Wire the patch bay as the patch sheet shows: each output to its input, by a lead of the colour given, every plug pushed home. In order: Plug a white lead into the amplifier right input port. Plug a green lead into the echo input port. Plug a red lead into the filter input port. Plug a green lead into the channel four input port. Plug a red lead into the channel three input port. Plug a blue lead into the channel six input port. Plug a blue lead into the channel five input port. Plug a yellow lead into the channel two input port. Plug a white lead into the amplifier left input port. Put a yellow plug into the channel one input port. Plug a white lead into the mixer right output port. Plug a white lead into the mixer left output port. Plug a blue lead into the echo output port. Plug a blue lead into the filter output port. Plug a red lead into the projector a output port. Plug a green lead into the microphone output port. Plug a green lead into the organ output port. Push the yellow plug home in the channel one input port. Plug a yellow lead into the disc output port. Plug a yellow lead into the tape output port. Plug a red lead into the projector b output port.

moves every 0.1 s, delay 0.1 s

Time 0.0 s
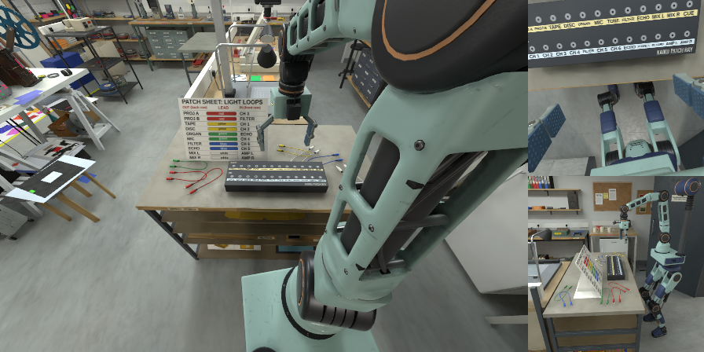C550 R516593367499600501598501518138e529498283

hold
R500497500
R500491500e500491500
R500483500e500482500
R500476500e500477500
R500473500e500478499
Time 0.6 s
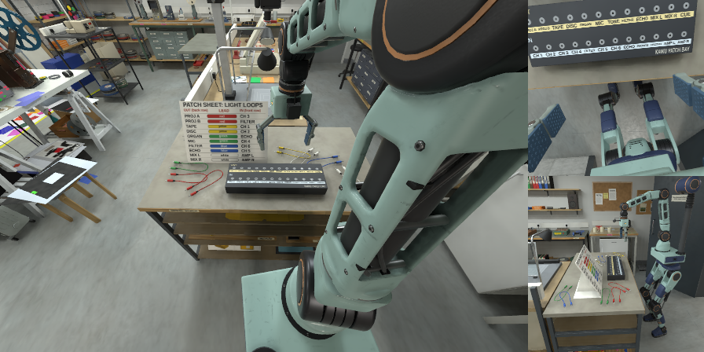C550 R516592367499600500598501518138e529498283

R500476500e500479499
R500480500e500480500
R500482500e500480501
R500485500e500480502
R500492500e500486502
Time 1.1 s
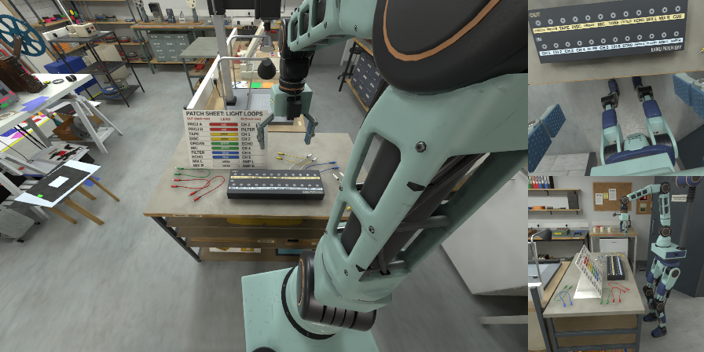C550 R516592367499600501598501518138e529498283

hold
hold
hold
hold
hold
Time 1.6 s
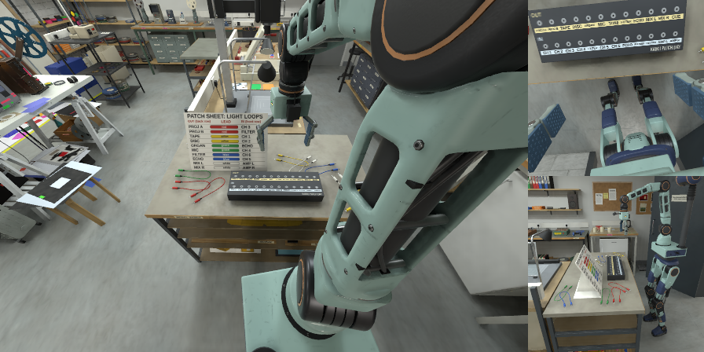C550 R516593367499600501598501518138e529498283

B501502501
B502506503
B504511505
B506515506
B507519508
B508523510
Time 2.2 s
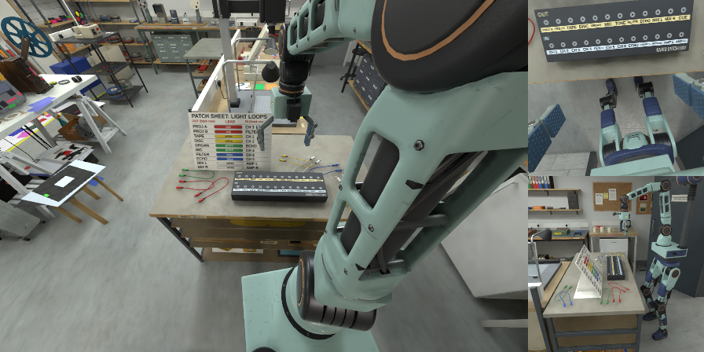C550 R516593367499600501598501518138e528498283

B510527512
B511530513
B512532514
B512534515
B513536516
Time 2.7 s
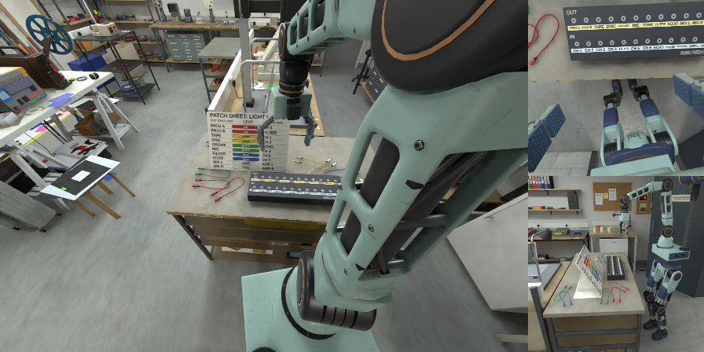C550 R516593367499600501598501518138e527498283

B513537516
B514538516
B514538516
B514538516
B513537516
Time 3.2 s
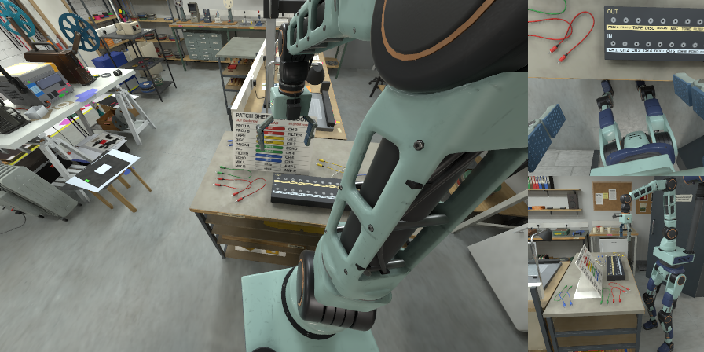C550 R516593367499600500598501518138e527498283

B512534515
B511532514
B511530513
B510526512
B508522510
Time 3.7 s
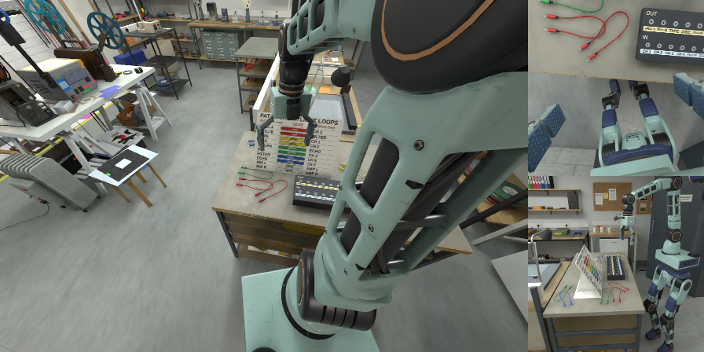C550 R517593367499600500598500518138e528498283

B507519508
B506515507
B504511505
B502507503
hold
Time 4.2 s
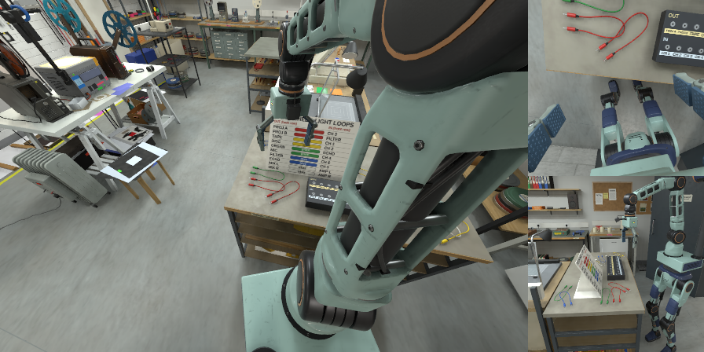C550 R517593367499600500598501518138e529498283

hold
hold
hold
hold
R520515505495488498460
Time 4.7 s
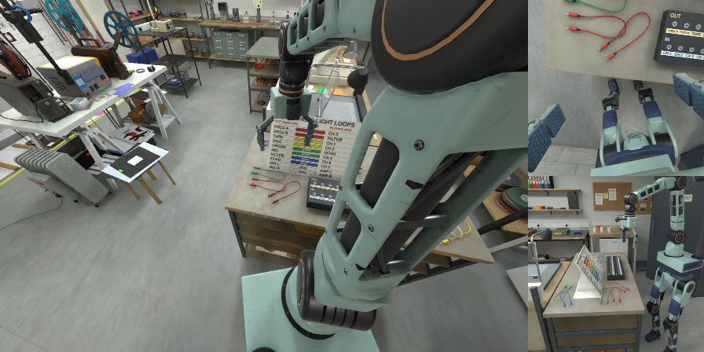C550 R517593367499600501598501518138e529498283

R540531510489476497460
R549538514487472496460
R548537513488472494460
R547535510489472492460
R548535511490472491460
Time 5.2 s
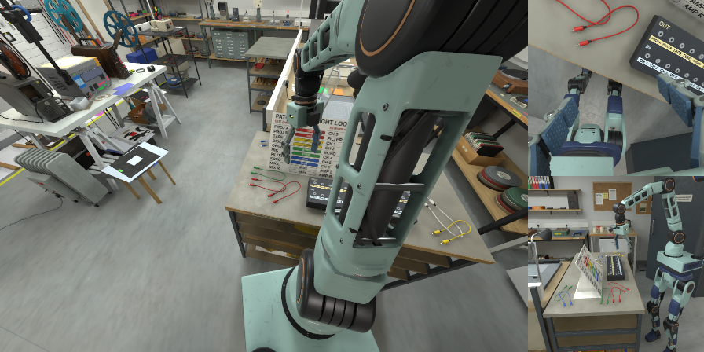C550 R538609372510598483582501558093e535506306

R550533512492473490460
R551530513493475490468
R552526514495477490500
R554524516496478490500
R554520516497480491500
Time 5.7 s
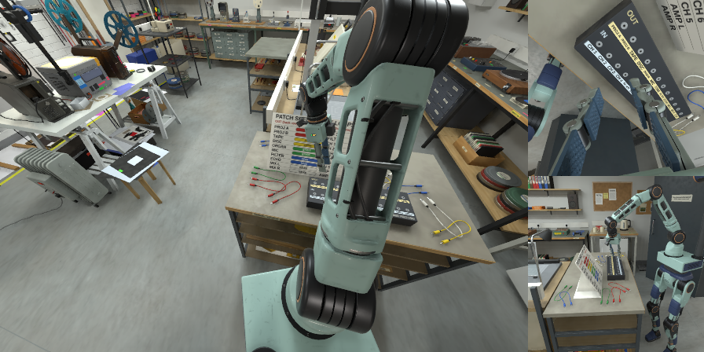C550 R566626378536591479547502588039e540515320

R556518516498482492500
R557516517499484492500
R557514517499484492500
R556513517500485493500e517512508
R559513517501485493500e519513508
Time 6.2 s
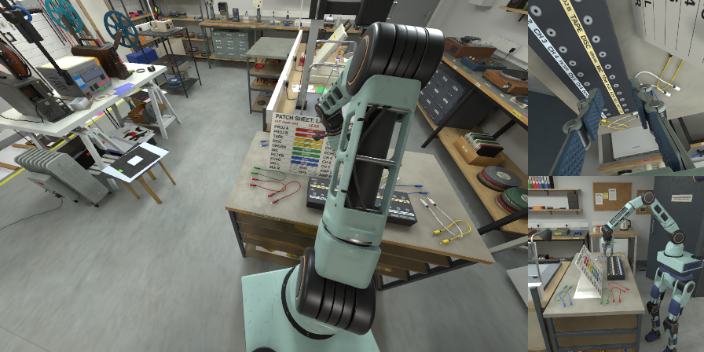C550 R596635387553584488518503598039e548523327

R559513517501485492500e517514508
R559513518501484492500
R558513518501484492500
R558513518502485493500
R559513518503485493500
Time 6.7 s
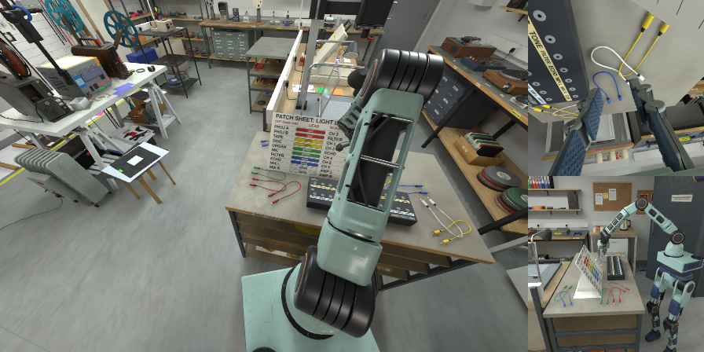C550 R628643396565576504490503599039e558532332

R558513518503485493500
R552515516503486493500
R548517516503486493500
R543519515503487494500e514529510
R537521513503490496500
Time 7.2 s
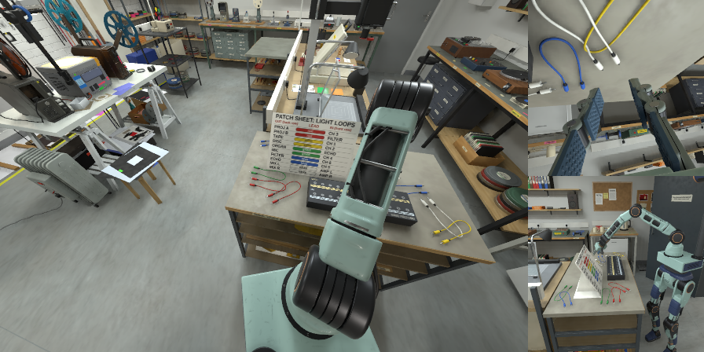C550 R657652404570568523466503594039e568546337

R525528509503493497500
R512532506
R502521505
R500506503
R500499501
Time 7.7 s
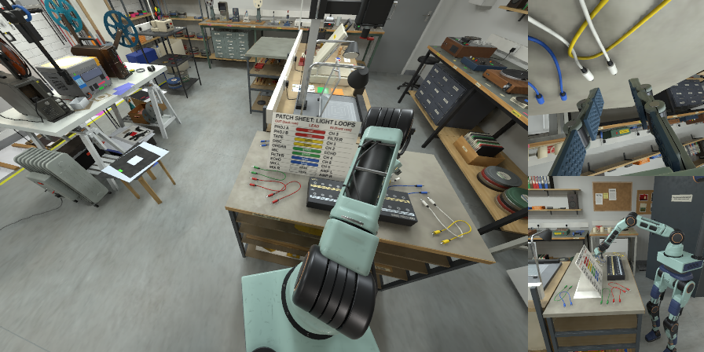C550 R666665407570565531458502591039e571558341

hold
hold
R500500500
R501505501500500500487
R504515502
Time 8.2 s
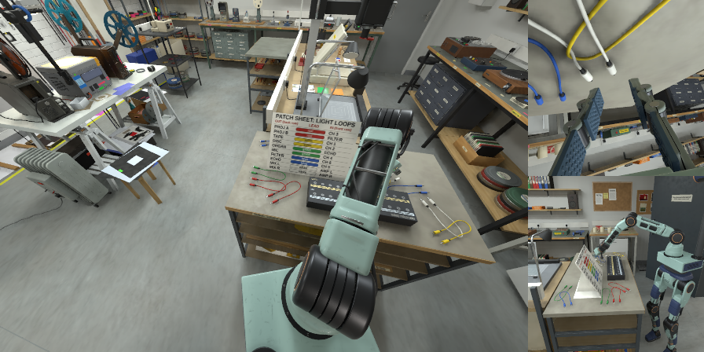C550 R666665407570565531458501591039e571559342

R506521503
R504521502
R502514501
R500506501
hold
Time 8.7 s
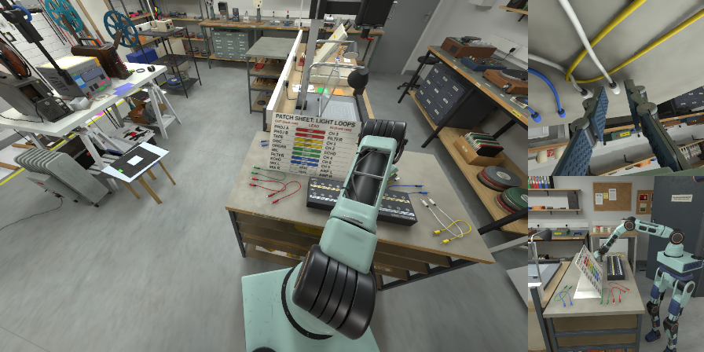C550 R668674408570565531459502591026e573567343

hold
R500500500500500500473
hold
hold
hold
hold
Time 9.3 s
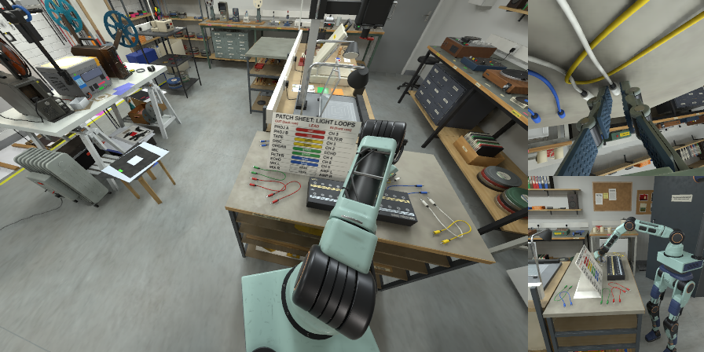C550 R668673408570565531458502591011e573567343

hold
hold
hold
R500496500
R500491501
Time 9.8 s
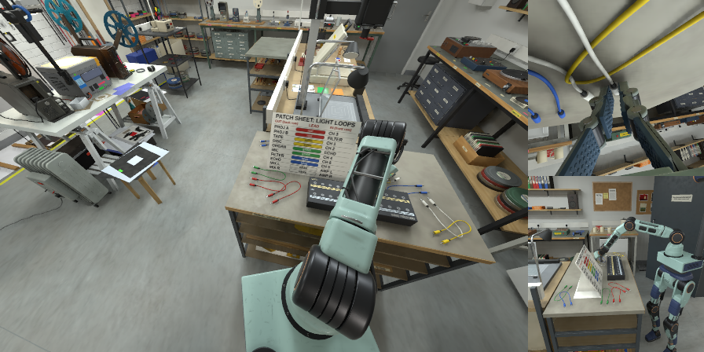C550 R668673408570565531458502591010e573566343

R500482500
R500475499
R500465499
R500460499
R500456499
